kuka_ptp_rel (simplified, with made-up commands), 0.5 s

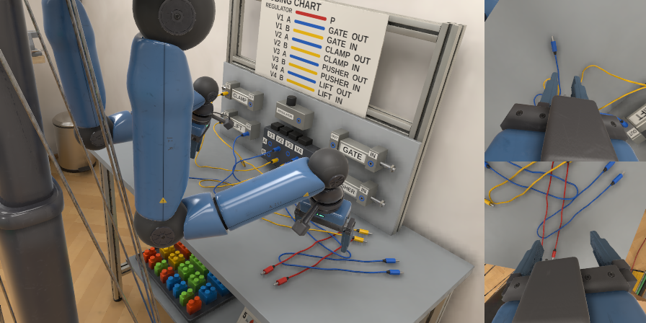R joints 28 -9 124 15 -100 -43, 401 -319 130, 32 12 -94, 35 -94 0, 94. L joints -8 -2 112 -15 -111 129, 415 222 101, 0 25 -97, 81 57 15, 30. Torso joints 763. Base. Camera -240 -741 702, 59 65 -48, 77 -64 8

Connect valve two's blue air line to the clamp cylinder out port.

L: PTP_REL {A1 6.17, A2 -3.40, A3 -2.13, A4 2.81, A5 -0.08, A6 11.26}
